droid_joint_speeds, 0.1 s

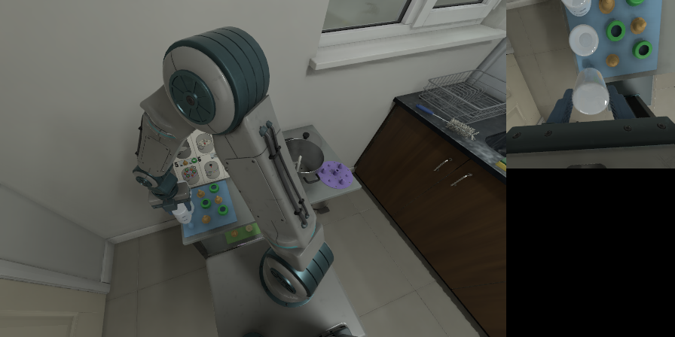R joints -29 23 17 125 -12 34 59, 353 275 170, 0 0 -100, -8 -100 0, 51. Torso joints 557. Base. Head -18 52. Camera -5 127 781, 58 -19 -79, -31 -95 0

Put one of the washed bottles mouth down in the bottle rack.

[0.08, -0.04, 0.01, 0.02, 0.02, 0.02, -0.09, 0.64, 0.000, 0.000, 0.000, 0.00, 0.00, 0.00]
